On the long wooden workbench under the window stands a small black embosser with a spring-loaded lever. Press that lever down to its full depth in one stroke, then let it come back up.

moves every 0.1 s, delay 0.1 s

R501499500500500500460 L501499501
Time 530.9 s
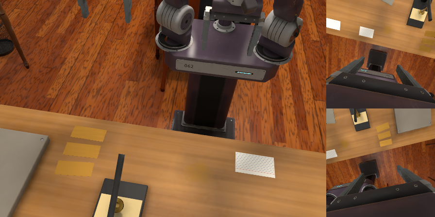C551 R463618426500600500401500517110e498584466 L544628405500600500401500516110e585586447

R502502493499500500460
R504506481497500501460 L501500500
R505511467495500501460
R506515455494500501460
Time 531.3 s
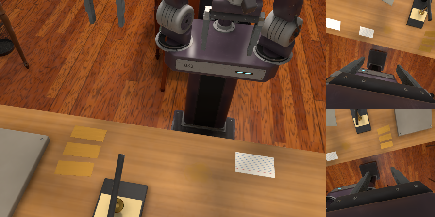C551 R463620420499600498401500517070e498584465 L544628405500600500401500516110e585586447

R507518449493500501460
R507520448492500502460
R507521449491500502465
R507521449491499501500
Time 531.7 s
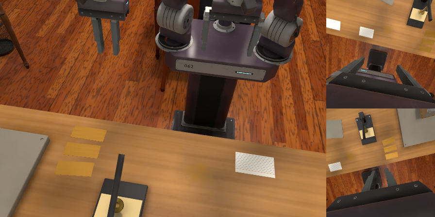C551 R466628399497599488401499517030e497586458 L544628405500600500401500517110e585586446

R507521450491499501500
R506522450491500502500
R506524450491500502500
R506524450491500501500
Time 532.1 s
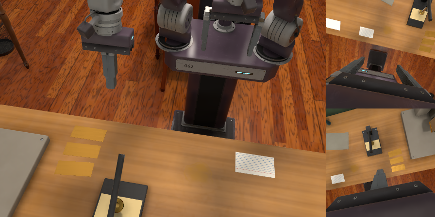C551 R469639377496597477401500516000e497590449 L544628405500600500401500517110e585586447

R506525451491500501500
R506527453491500502500
R505528457491500502500
R505527462492500501500
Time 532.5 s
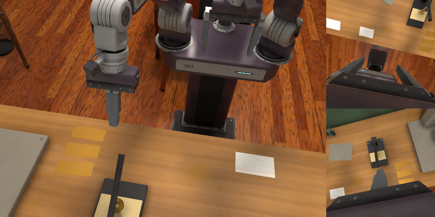C551 R472653354494594465401500516000e497599437 L544628405500600500401500517110e585586447

R504523470493499501500
R503519478495500501500
R502513487496500501500
R501506494
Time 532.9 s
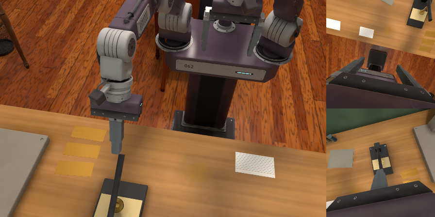C551 R473661344494591460401500516000e497603433 L544628405500600500401500517110e585586447

R501501499
hold
hold
R501499500
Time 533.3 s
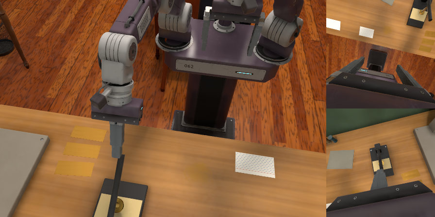C551 R473662343493591458401500516000e497603433 L544628405500600500401500517110e585586447

hold
R500503500
R499510498
R499519498
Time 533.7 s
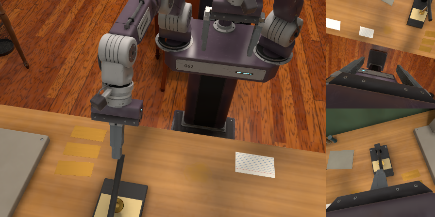C551 R473663343493591458401500516000e497603432 L544628405500600500401500517110e585586447

R500527501
R501529505
R502528510
R503526512
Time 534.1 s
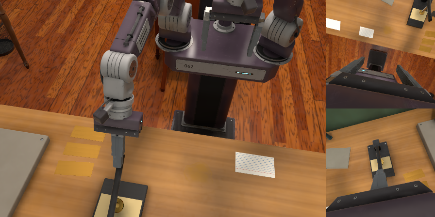C551 R473675343493591458401500516000e497604432 L544628405500600500401500517110e585586447

R503524511500501500500
R502521509
R502517507
R502513505
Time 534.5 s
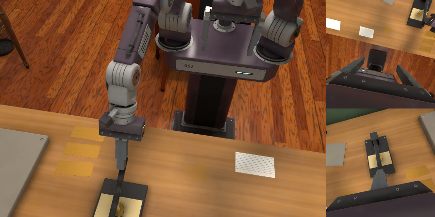C551 R474686347493590458401500516000e497602433 L544628405500600500401500517110e585586447

R501510504
R501507503
R501505502
R501505502
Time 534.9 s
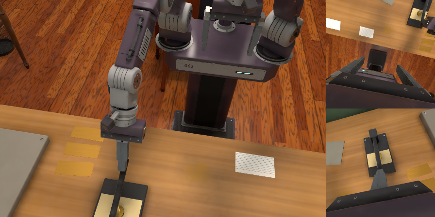C551 R474689348493590457401500516000e497602433 L544628405500600500401500517110e585586447

hold
hold
R501499501
R501491499
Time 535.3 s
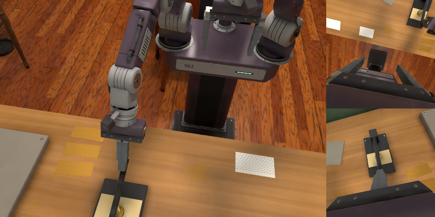C551 R474689348493590457401500517000e497602433 L544628405500600500401500517110e585586446

R500480495
R499472493
R499468490
R499466488
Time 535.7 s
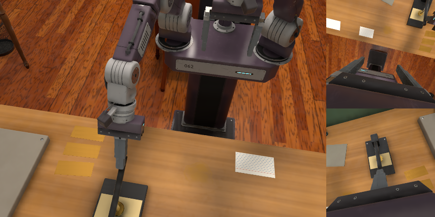C551 R473680346493591458401500516000e497602433 L544628405500600500401500517110e585586447

R499462492
R501458499500500500540
R503456509499500500540
R504459518499500500540
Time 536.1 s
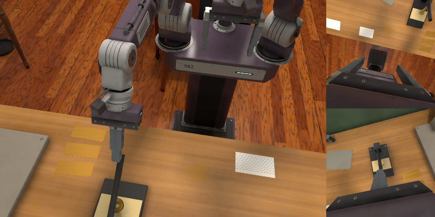C551 R473664343493591458401500517005e497603432 L544628405500600500401500517110e585586447

R505465523500500500540
R505472524501500500540
R504482520501500500540
R503489514500500500530
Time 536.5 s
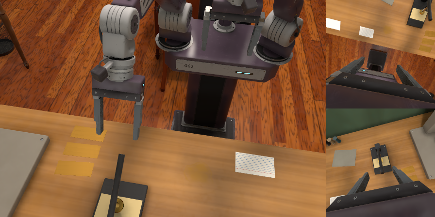C551 R474650352493590458401500516094e499596440 L544628405500600500401500517110e585586447

hold
hold
hold
hold
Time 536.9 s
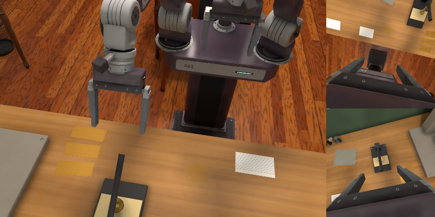C551 R475649355493590458401500516110e500593444 L544628405500600500401500516110e585586446

hold
hold
R502498502
R502497502
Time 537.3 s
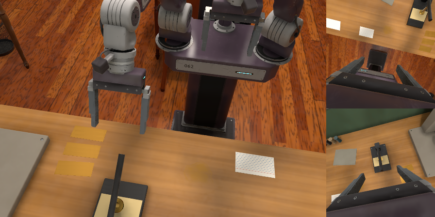C551 R475649355493590458401500516110e500593444 L544628405500600500401500517110e585586446

R502498502
hold
hold
hold
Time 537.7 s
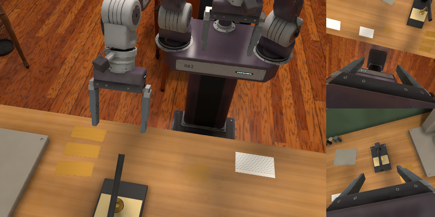C551 R475648355493590458401500516110e500593444 L544628405500600500401500517110e585586446

hold
hold
hold
hold
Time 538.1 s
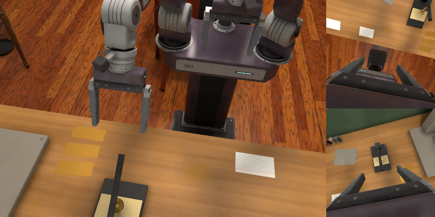C551 R475648355493590458401500516110e500593444 L544628405500600500401500517110e585586446

hold
hold
hold
hold
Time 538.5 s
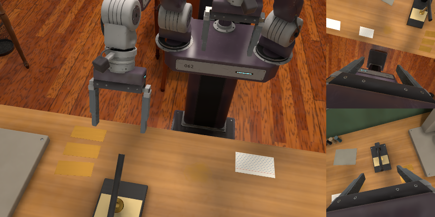C551 R475648355493590458401500516110e500593444 L544628405500600500401500517110e585586446

hold
hold
hold
hold
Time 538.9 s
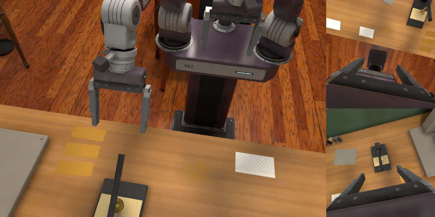C551 R475648355493590458401500516110e500593444 L544628405500600500401500517110e585586446

done
